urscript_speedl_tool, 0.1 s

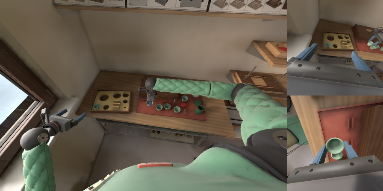R 53 762 522, 0 100 0, 3 0 100, 55. L -395 580 320, 19 50 84, 98 0 -22, 110. Base. Head -13 52. Camera 866, 0 79 61, 100 0 0

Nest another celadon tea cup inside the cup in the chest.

speedl(in_tool([0.171, -0.004, -0.072, 0.00, 0.00, 0.00]), a=5) # right
rq_move(136) # right
speedl(in_tool([0.000, 0.000, 0.000, 0.00, 0.00, 0.00]), a=5) # left
rq_move(0) # left
set_base([0.000, 0.000, 0.00])
set_head([0.00, 0.00])
